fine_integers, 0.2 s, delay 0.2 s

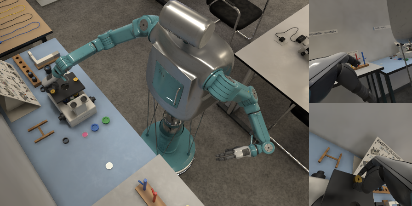R 551 -474 178, 1 -1 -100, 90 -44 1, 11, tips 13 28 125, 16 64 126, 6 45 69. L 45 399 150, 46 -58 -67, -83 -1 -55, 96, tips 15 12 123, 21 -106 124, 4 -106 125. Base. Camera 735 543 1471, -39 -39 -84, -77 64 6
55121,-47414,17796,26565,16536,60,1139,1345,2803,12476,1554,6412,12620,641,4472,6909,4515,39943,15015,18283,-21925,12584,9600,1516,1198,12310,2118,-10567,12424,411,-10621,12529,0,0,0

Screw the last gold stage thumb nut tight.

55135,-47407,17794,26573,16528,57,1621,603,2580,12481,2374,6615,12618,641,4466,6826,4521,39943,15014,18284,-21925,12583,9600,1513,1197,12310,2123,-10566,12424,411,-10620,12530,3,6,1
